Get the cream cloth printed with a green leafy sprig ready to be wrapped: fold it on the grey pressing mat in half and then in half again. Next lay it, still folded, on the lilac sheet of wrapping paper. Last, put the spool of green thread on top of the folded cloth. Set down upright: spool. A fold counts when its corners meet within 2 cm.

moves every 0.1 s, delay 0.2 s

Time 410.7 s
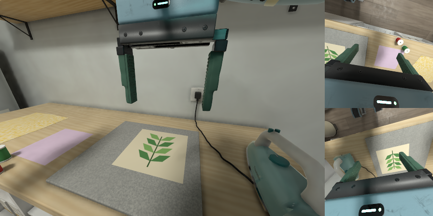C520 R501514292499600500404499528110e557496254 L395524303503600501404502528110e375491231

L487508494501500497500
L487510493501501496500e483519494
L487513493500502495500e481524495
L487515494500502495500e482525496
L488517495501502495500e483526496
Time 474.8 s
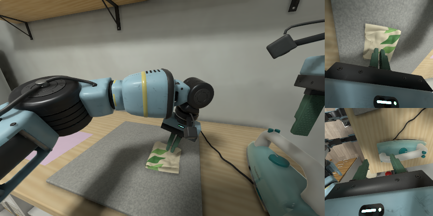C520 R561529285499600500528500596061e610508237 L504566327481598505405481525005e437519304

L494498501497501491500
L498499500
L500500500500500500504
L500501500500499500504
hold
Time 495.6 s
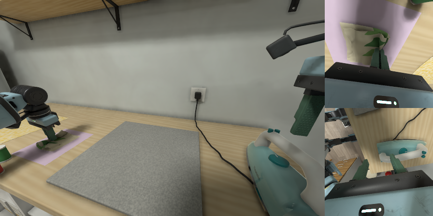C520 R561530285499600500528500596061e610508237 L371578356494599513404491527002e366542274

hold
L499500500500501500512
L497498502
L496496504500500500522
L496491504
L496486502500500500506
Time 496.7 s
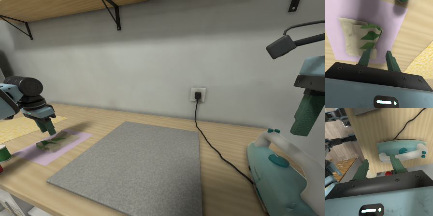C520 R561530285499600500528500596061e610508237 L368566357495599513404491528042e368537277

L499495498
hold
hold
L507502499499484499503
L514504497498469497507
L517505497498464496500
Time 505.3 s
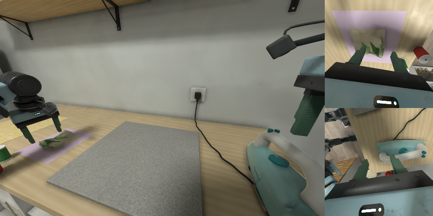C520 R561530285499600500528500596061e610508237 L376564342487598517446508416065e361542266

L469495475500516505500
L470498475499515505497
L473499478499513505500
L478499482499511504500
L488500490500506502500
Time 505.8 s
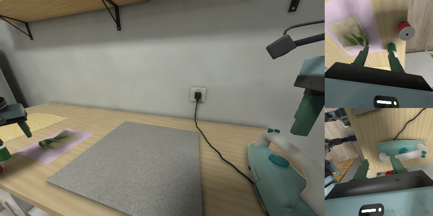C520 R561530285499600500528500596061e610508237 L362561330483596522426503433056e354548252

L496500497500502501500
hold
hold
L494511499500500500495
L488521499500500500493
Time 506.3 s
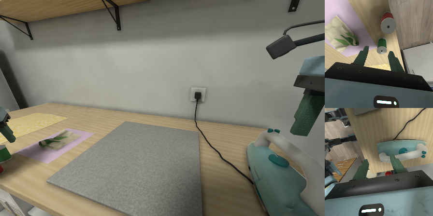C520 R561530285499600500528500596061e610508237 L357561326482596524421500439056e353550249

L488526502e497502488
Re500498499 L493526505e498499491
L497522505
L497516503
L498507502
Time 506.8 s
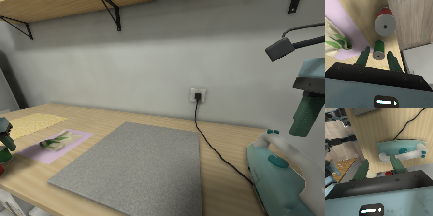C520 R561530285499600500528500596061e610508237 L352574328482596523421500439049e352551245

hold
L501500500
L501500500500500500479
L500500500
hold
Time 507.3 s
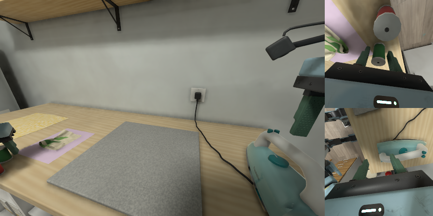C520 R561530285499600500528500596061e610508237 L352576328482595524421500439049e352551244

hold
hold
hold
L501487501500500500493
L503474504500500500504
L511470512
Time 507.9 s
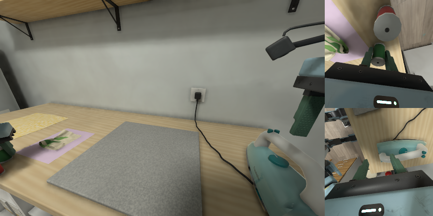C520 R561530285499600500528500596061e610508237 L352575328482596523421500439033e352551245

L519473520
L527484529
L534494535
L536500537
L535501536
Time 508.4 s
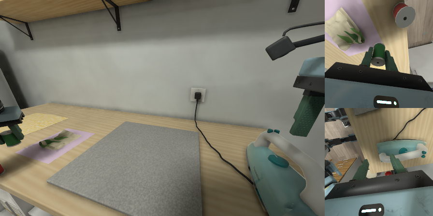C520 R561530285499600500528500596061e610508237 L364563341482596523421500439032e358546261

L533506534
L529513530
L519521519
L509525509
L503521503
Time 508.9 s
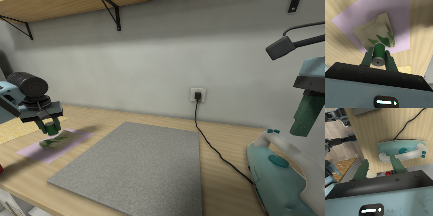C520 R561530285499600500528500596061e610508236 L379567357482596523421500439032e367544276

L501514500
L500507499
L500502500
hold
hold
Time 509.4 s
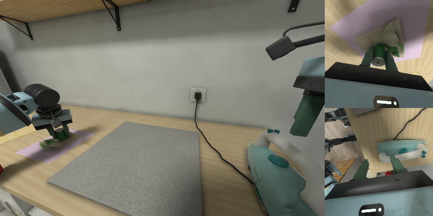C520 R561530285499600500528500596061e610508237 L381575358482596523421500439032e366546276

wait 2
L500501500
hold
L500501500
L500501500
hold
L499501500
L499502500
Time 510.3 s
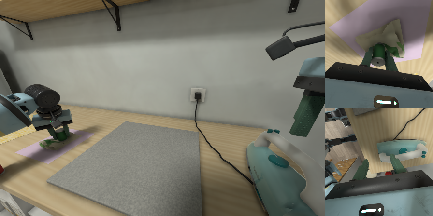C520 R561530285499600500528500596061e610508237 L381576358482596523421500439032e366546276

L500500500
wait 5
L500500500500500500517
hold
hold
hold
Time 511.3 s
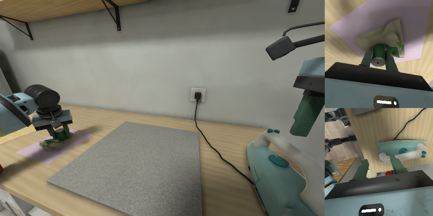C520 R561530285499600500528500596061e610508237 L381576358482596523421500439048e366546276

L500498499500500500505
L503485496
L506470492500500500508
L510460486501500501500
L514458481503500502511
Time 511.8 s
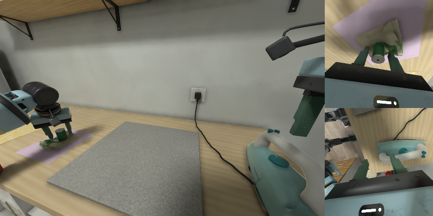C520 R561530285499600500528500596061e610508237 L382567355482596524421500439062e367544276

L518461476504500503500
L519468472505500504506
L517475475505500504500e497491493
L513481480504500503500e496488491
L507490489
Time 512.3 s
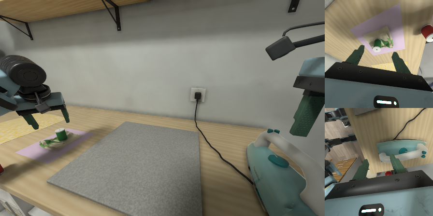C520 R561530285499600500528500596061e610508237 L391550344477592531420500439079e365540273

L502497496
hold
hold
hold
hold
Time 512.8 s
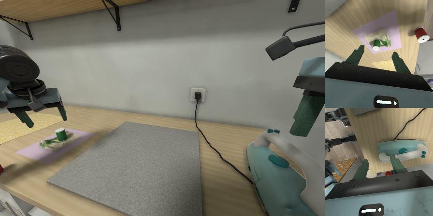C520 R561530285499600500528500596061e610508237 L393547341476591532420500439079e365538272

hold
hold
hold
hold
hold
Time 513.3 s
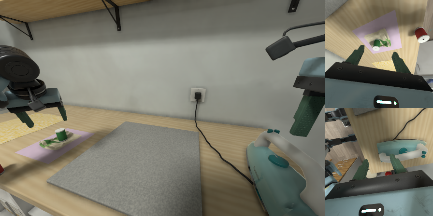C520 R561530285499600500528500596061e610508237 L393547341476591532420500439079e365538272

hold
hold
hold
hold
hold
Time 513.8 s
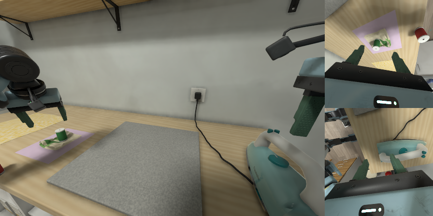C520 R561530285499600500528500596061e610508237 L393547341476591532420500439079e365538272

done
